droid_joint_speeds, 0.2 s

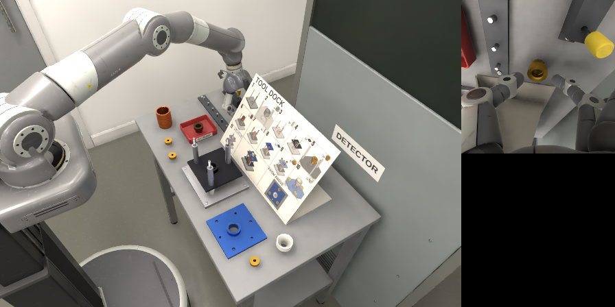R joints -26 79 -3 46 -33 70 3, 736 236 873, 5 -26 -97, 98 19 0, 46, tips 0 -36 175, 30 124 157, 0 34 178, -30 125 157. Torso joints 915. Base. Camera 211 -651 1792, 31 58 -75, 88 -48 -1

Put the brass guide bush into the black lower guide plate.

[0.00, 0.10, 0.00, -0.06, 0.01, -0.05, 0.03, 0.69, 0.000, 0.000, 0.000, 0.000, 0.000, 0.000, 0.000, 0.000, 0.000, 0.000, 0.000, 0.000, 0.000, 0.000, 0.000, 0.00]
